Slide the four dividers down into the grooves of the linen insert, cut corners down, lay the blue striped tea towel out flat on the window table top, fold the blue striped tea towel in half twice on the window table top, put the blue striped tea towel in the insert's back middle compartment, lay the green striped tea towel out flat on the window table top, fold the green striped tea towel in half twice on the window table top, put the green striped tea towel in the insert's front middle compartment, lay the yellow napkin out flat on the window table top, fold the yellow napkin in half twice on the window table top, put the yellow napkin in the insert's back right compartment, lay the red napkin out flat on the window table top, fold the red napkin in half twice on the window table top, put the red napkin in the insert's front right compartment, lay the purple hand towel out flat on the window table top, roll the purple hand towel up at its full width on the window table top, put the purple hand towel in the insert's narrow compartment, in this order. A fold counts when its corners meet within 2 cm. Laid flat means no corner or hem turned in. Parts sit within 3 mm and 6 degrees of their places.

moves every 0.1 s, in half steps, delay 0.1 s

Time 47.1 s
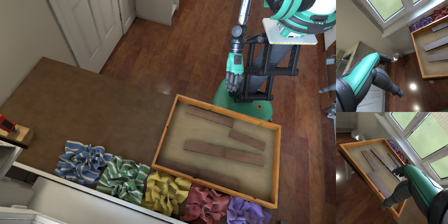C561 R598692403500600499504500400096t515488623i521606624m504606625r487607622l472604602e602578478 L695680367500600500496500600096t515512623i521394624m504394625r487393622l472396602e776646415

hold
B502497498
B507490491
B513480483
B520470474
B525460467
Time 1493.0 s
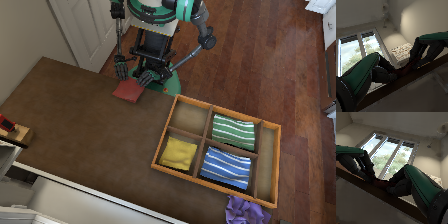C561 R463753445524523406505403477000t515535625i521551626m504549626r487548622l473549610e441732571 L482753439425524439519597515001t515464626i521447626m504449627r487452622l472451609e588729508

Lt504465484i498521491m501510495
hold
hold
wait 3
R500496500 L500496500
R500492500502500499500 L500492500502500501500
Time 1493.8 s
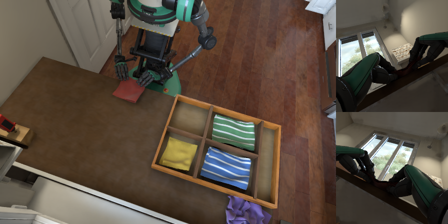C561 R463753445524523406505403477000t516536625i522550626m505549626r487547622l473549610e441732571 L482753439425524439519597515000t516464626i523449626m505449626r487451622l473451609e588729508

R501490498504500499500 L501488498504500499500
R501488498504500499500 L501486498504500499500
R499488498505498497500 L500486500505500497500
R498488499505498497500 L498486499505500497500
R500488500506500500500 L499488498504500499500
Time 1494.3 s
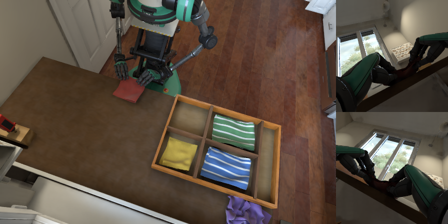C561 R463751444525526407504403474000t516536625i522550626m505549626r487547622l473549610e440732572 L482750439425526440520596518000t516464626i523449626m505449626r487451622l473451609e589728509

R501488498504500499500 L499486498504500499500
R501488498505500497500 L501488498504500499500
R499488498505500497500 L501486498504500499500
R498490499504500499500 L501488498504500499500
R499490498504500501500 L498490499504500499500
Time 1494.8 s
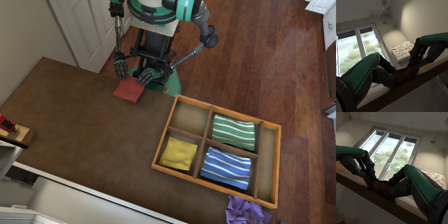C561 R463748444526531408503405469000t516536625i522550626m505549626r487547622l473549610e438731574 L482747438425530441521595522000t516464626i523449626m505449626r487451622l473451609e591727511

hold
L500498500
hold
L500498500
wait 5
R499490496502500499500 L497490495502500499500
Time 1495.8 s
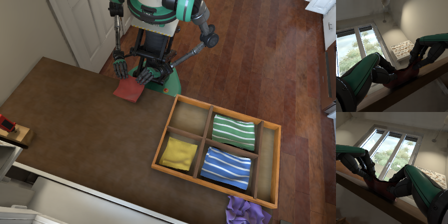C561 R463747444526532409503405468000t516536625i522550626m505549626r487547622l473549610e438730574 L482746438425531441521595524000t516463626i523449626m505449626r487451622l473451609e591727511

R497480489505500497500 L496480491505500497500
R494470484507500498500 L494470484505500497500
R493462481507502498500 L493464479507502498500
R490454476509502496500 L493454475509500496500
R487450471511502497500 L492450471512500495500
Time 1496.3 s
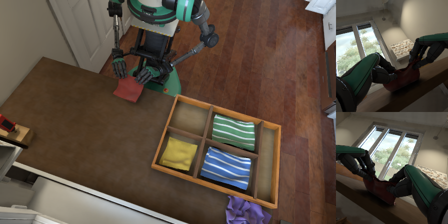C561 R462741441526535410502407464000t516536625i522550626m505549626r487547622l473549610e436731573 L480741435426535443523593527000t516463626i523449626m505449626r487451622l473451609e591727511

R488448470511502499500 L490448468510498493500
R490448470510504501500 L489448466509498492500
R491448466512504503500 L489448466505496491500
R491450464510506507500 L489448466503494488500
R492454462509508511500 L487452465502490486500
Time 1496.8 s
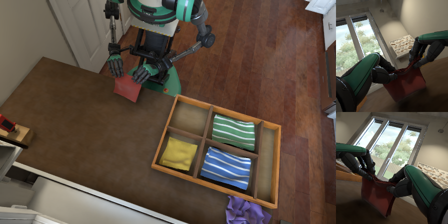C561 R459729433524544414500411455000t516536625i522550626m505549626r487547622l473549610e430732568 L478728427429544445529589535000t516463626i523449626m505449626r487451622l473451609e585731513

R493456460509510513500 L486454463500490485500
R491456458509510513500 L486454463499490483500
R489454457509510513500 L484454460499490483500
R487460457507510512500 L483460458498490485500
R483466456507508512500 L481466457499492487500e435512465
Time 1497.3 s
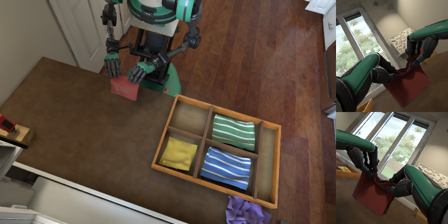C561 R456718422512553416506415447000t516536625i522550626m505549626r487547622l473549610e426735554 L474717417440554440538584538000t516463626i523449626m505449627r487451622l473451609e563737516

R485474452506506510500 L482472453498494491500e458508449
R483478449 L484478448500496494500e479504436
R482482447501502502500 L485482444e493498429
R478488444 L485486444e500494427
R477492443 L483490443498498499500e504492428
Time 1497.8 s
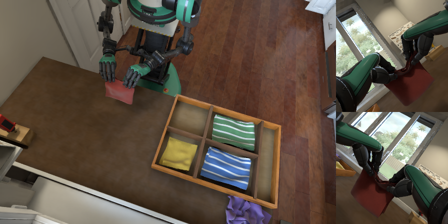C561 R452711410505557418509418443000t516536625i522550626m505549626r487547622l473549610e422735538 L470710404447558438542582540000t516463626i523449626m505449627r487451622l473451609e553739502

R475496443 L483492443e506488429
R476494445 L483494443e507484431
R478492446 L485494444e506482433
R480494453 L487494451e509480440
R484496462 L491496458e510482449
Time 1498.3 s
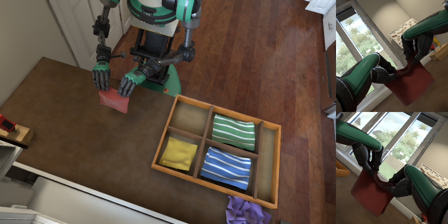C561 R446709395505557418509418443000t516536625i523550626m505549626r487547622l473549610e418731524 L465708389448557437542582539000t516463626i523449626m505449627r487451622l473451609e553736484

R487496473 L494496469
R491498481 L498498479
L499498489
hold
hold
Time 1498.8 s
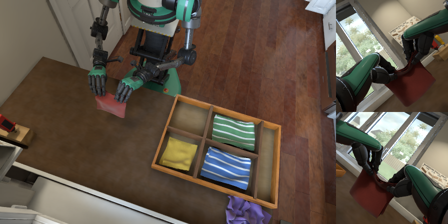C561 R444708388505557418509418443000t516536625i523550626m505549626r487547622l473549610e417729518 L462707382448557437542582539000t516463626i523449626m505449627r487451622l473451609e554733476

hold
hold
L502502499
hold
B500502500
B500508500
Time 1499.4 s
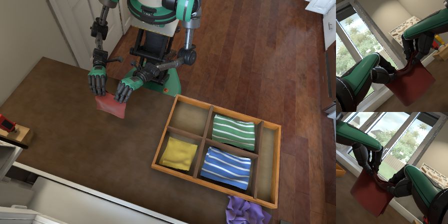C561 R444708388505557418509418443000t516536625i523550626m505549626r487547622l473549610e417729518 L462707382448557437542582539000t516463626i523449626m505449627r487451622l473451609e554733476

B500517500
B500527500
B500536500
B500544499
R500502500 B500551499
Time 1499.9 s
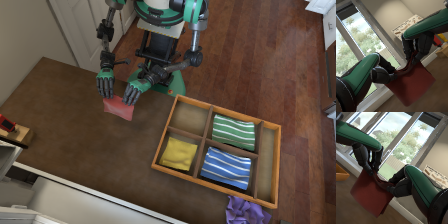C561 R456708384505557418509418443000t516536625i523550626m505549626r487547622l473549610e427729515 L474707378448557437542582539000t516463626i523449626m505449627r487451622l473451609e563733472

B500557500
B500561500
B500565499
B500567499
B500568500
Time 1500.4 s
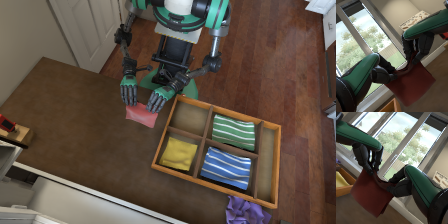C561 R485708375505557418509418443000t516536625i523550626m505549626r487547622l473549610e455729506 L503707368447557437542582539000t516463626i523449626m505449627r487451622l473451609e591733463

B500567500
B500564499
B500560499
B500556500
B499550500
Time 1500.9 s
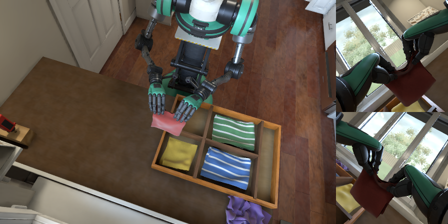C561 R516708364504557418509418443000t516536625i523550626m505549626r487547622l473549610e487729495 L535707358447557437542582539000t516463626i523449626m505449627r487451622l473451609e623733452

B499542500
B500534500
B500525500
B500515500
B500506500
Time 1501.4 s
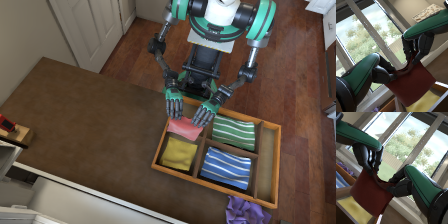C561 R534708358504557418509418443000t516536625i523550626m505549626r487547622l473549610e507729489 L552707352447557437542582539000t516463626i523449626m505449627r487451622l473451609e643733446

R493500504
hold
hold
hold
R502500501 L502500501
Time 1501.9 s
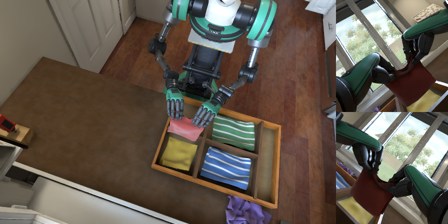C561 R534708358504557418508418443000t516536625i523550626m505549626r487547622l473549610e508729489 L552707352447557437542582539000t516463626i523449626m505449627r487451622l473451609e644733445

hold
R498500501
hold
hold
hold
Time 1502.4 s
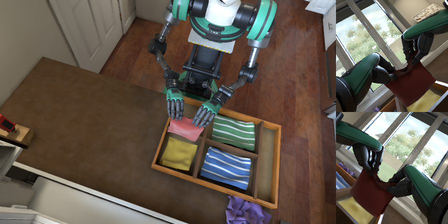C561 R534708358504557418508418443000t516536625i523550626m505549626r487547622l473549610e508729488 L552707352447557437542582539000t516463626i523449626m505449627r487451622l473451609e644733446

hold
hold
R502504501 L502504499
R502510501 L504510499e513498499
R504516501498500501500 L506518500498500501500
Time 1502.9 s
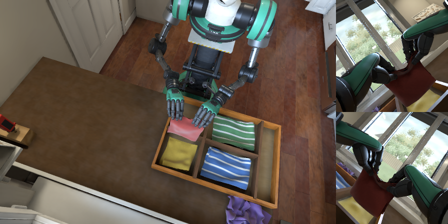C561 R534709358504557418508418443000t516536625i523550626m505549626r487547622l473549610e508729489 L553708352447557437542582539000t516463626i523449626m505449627r487451622l473451609e644733446

R506522500 L508522500
R508528500498500501500 L511528499
R508530500498500501500 L510530501498498501500
R507532504498500501500 L510532503
R507532506498500501500 L509532507498500501500
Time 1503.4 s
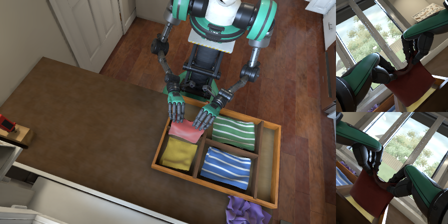C561 R536715358504555417509417445000t516536625i523550626m505549626r487547622l473549610e512731491 L554715352447555436541583538000t516463626i523449626m505449627r487451622l473451609e647733448

R509526513 L509530513498500499500
R511524520499500502500 L511526520
R509518526 L511520526
R509516527 L509518527
R509518527 L509516527
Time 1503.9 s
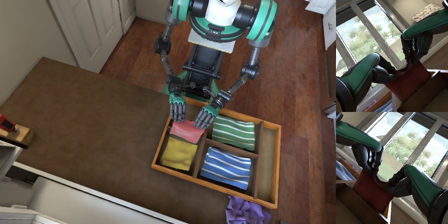C561 R539722362504554416510416446000t516536625i523550626m505549626r487547622l473549610e516734496 L557721357447555435541583537000t516463626i523449626m505449627r487451622l473451609e650735454

R509518527 L509518527
R509518527 L509518527
R509518527502500499500 L509518527502500501500
R509520527504500499500 L509520526504500499500
R507520525504500499500 L509520526
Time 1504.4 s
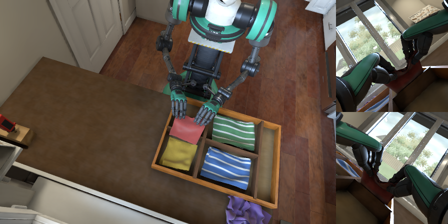C561 R541727370504555417510417445000t516536625i523550626m505549626r487547622l473549610e519736503 L559726364447555436541583538000t516463626i523449626m505449627r487451622l473451609e653737461

R507520525504500499500 L507520525505500497500
R507520527507500498500 L507520525505500497500
R507518527509500498500 L509520526507500498500
R507518525509500496500 L509520526511500497500
R509518526514500496500 L509518526514500496500
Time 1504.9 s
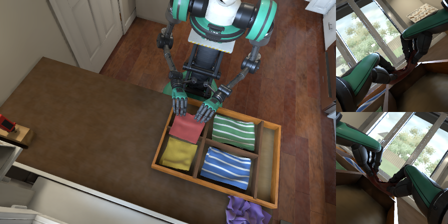C561 R543732376505560420509420441000t516536625i523550626m505549626r487547622l473549610e520737510 L561732371448559439542580542000t516463626i523449626m505449627r487451622l473451609e655738468

R507516525516500494500 L509518526516500494500
R507514525516500494500 L509514521516500494500
R507512521514500496500 L506512516514500496500
R506508514511500499500 L505508512509500496500
R504508509507500498500 L504506509507500498500
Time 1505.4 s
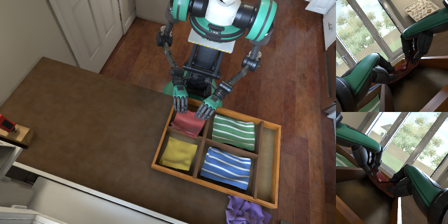C561 R545736382508569428505427431000t516536625i523550626m505549626r487547622l473549610e519737514 L563736376450569447545573552000t516463626i523449626m505449627r487451622l473451609e657738472

R501504504504500499500
hold
hold
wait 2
L500500500502500499500
R499502502502500499500 L501502502503498497500
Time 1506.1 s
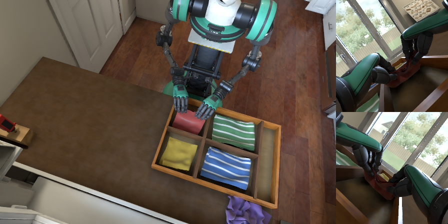C561 R546737383508571430505429429000t516536625i523550626m505549626r487547622l473549610e519737515 L563737377451570449546571553000t516463626i523449626m505449627r487451622l473451609e657738473

R501506502507500498500 L501504502505498497500
R503508503509500496500 L503508505507500496500
R503508505509500496500 L503508505509500496500
R501508504509500496500 L503508505511500497500
R501508504509500498500 L501508504511500497500
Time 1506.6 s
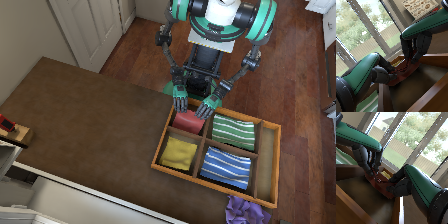C561 R546739384510574434503433426000t516536625i523550626m505549626r487547622l473549610e518736514 L564739378453574452548567557000t516463626i523449626m505449627r487451622l473451609e657738473

R501510504511500499500 L503508505510500494500
R501510504511500497500 L502508507510500494500
R501508504509500496500 L502506507509498496500
R502508507509500496500 L502506507509498496500
R502508507511500497500 L502508507509500496500
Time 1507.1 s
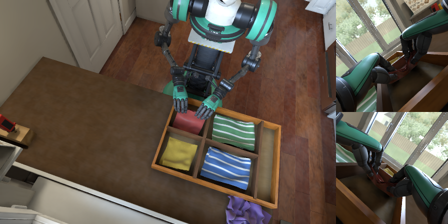C561 R546742385512579440502440420000t516536625i523550626m505549626r487547622l473549610e516736513 L564741380456580459549560563000t516463626i523449626m505449627r487451622l473451609e656738472

R502510507511500497500 L503508505509500496500
R503508505509500496500 L503510505509500496500
R501508504509500496500 L503508505509500496500
R500508506509500498500 L503508505509500496500
R500508506509500498500 L503508505509500496500
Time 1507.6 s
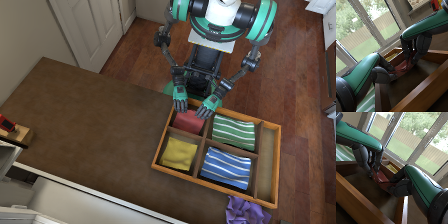C561 R547745387515584448500448415000t516536625i523550626m505549626r487547622l473549610e515736512 L565744382458585467551552569000t516463626i523449626m505449627r487451622l473451609e656738472

R502506507509500496500 L502508507509500496500
R503506505509500496500 L502508507509500496500
R502508507509500498500 L503508505509500498500
R502508507509500498500 L503508505509500498500
R502508507507500498500 L503508505507500498500
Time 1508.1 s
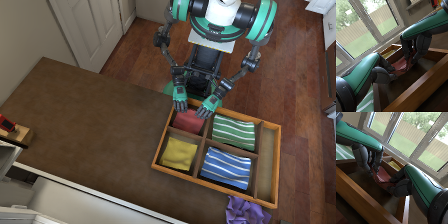C561 R548747389517588455499454411000t516536625i523550626m505549626r487547622l473549610e515736511 L566746383460588474552545572000t516463626i523449626m505449627r487451622l473451609e655738471

R502508507505500497500 L503508505505500497500
R500510506504500499500 L502508507505500497500
R500508506 L502506507
R501506504504500501500 L501504504
hold
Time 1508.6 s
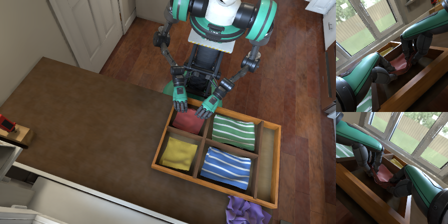C561 R548749391518589458498458409000t516536625i523550626m505549626r487547622l473549610e515736512 L566748385462590478553541574000t516463626i523449626m505449627r487451622l473451609e655738471

hold
hold
Rt502529488i497484493m500492496r500501500l499502500 Lt502469486i497516493m500508495r500500499l499498501
Rt501514494i498500499m499503498r499510501l498510501 Lt501485494i498503498m499498498r500492500l498492501
Rt500496498i500512500m499515499r500514500l499516500 Lt500505498i500489500m499487499r500485500l499482501
Rt500489499i501515500m499517499r500515499l500517500 Lt500513499i502486500m500482501r500482501l500484500
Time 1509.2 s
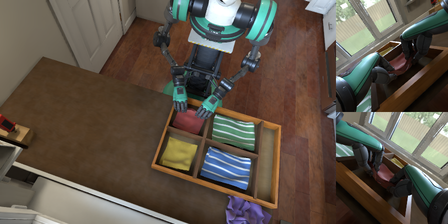C561 R548750391518590459498459409000t515536625i520552626m505551626r487551623l472552610e515736512 L566749385462590478553541574000t515462625i519446626m504447626r487449622l472448610e656738471

Rt499485501i501518500m500514500r501509499 Lt500516500i501486499m501486500r501489499
Rt499491501i500508499m500507500r501508499l501507499 Lt500509500i500492499m500494499r501494499l501494499
Rt500498500i500502499m500502500 Lt500502500m500500499
Rr500503500
Rt500501500i500499500
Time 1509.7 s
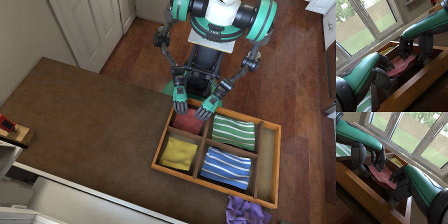C561 R548750391518590459498459409029t515525624i521569625m504569625r488568621l472570609e515736512 L566749385462590478553541574029t515475624i521431625m504431625r488431621l472430609e656738471

Li500501500
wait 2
R499500502501500498500 L500498500502500499500
R499498502503500497500 L501498502504500499500
R499498504507500498500 L501498502509500498500
R499496504511500497500 L503498505511500497500
R500496506514500496500 L501496504514500496500
